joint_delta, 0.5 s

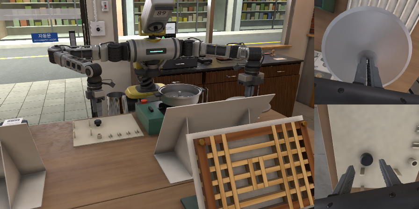R joints 77 96 -87 133 -96 82 -67, 277 -362 76, 0 0 -100, 97 26 0, 54. L joints 87 47 -78 74 85 -99 31, 531 319 150, 0 0 -100, -9 100 0, 5. Torso joints 377. Base. Camera 1477 -443 564, -89 29 -36, 31 95 -1

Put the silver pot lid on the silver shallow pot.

R501501501501501501499500 L528516518640538453593495
